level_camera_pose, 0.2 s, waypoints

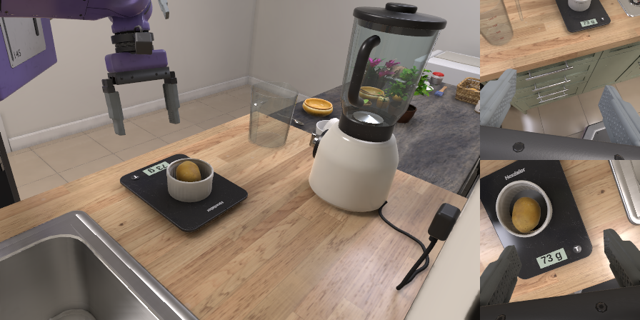R -144 277 577, 18 95 -24, -81 1 -59, 94. L -234 159 985, 40 65 -65, -90 13 -41, 94. Camera 429, 4 51 86, 100 -9 0
R464569394518595476419501441094 L441540496540565435410513459094

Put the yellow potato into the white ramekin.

R463569395518595475419500441094 L442540496
